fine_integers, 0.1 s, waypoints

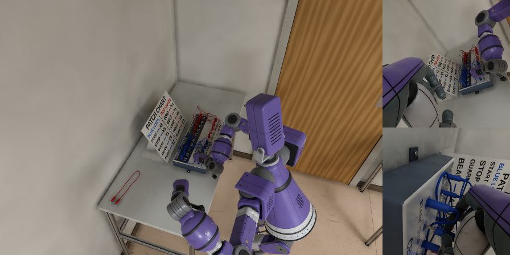R 507 -78 89, 41 -81 -42, 89 45 0, 0, tips 17 35 107, 18 56 109, 7 45 63, -10 43 56. L 288 381 415, 16 -22 -96, -59 76 -27, 10, tips 18 -29 106, 18 -65 107, 6 -43 75, -10 -40 66. Base. Camera -127 892 1466, 42 -57 -70, -81 -59 -1
50714,-7836,8932,10823,17674,-6934,33,1662,3484,10681,1840,5572,10926,672,4460,6336,-1025,4310,5593,28820,38112,41511,-9726,28692,-3977,1030,1776,-2910,10634,1773,-6548,10745,621,-4332,7456,-991,-4031,6569,0,0,0

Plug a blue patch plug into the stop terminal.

50793,-7723,8393,10826,17677,-6920,65,1769,4125,10363,1939,5011,10582,667,4457,6388,-1026,4316,5630,28829,38137,41565,-9706,28728,-3912,1015,1723,-2865,10627,1731,-6523,10745,624,-4359,7405,-989,-4056,6534,47,104,1
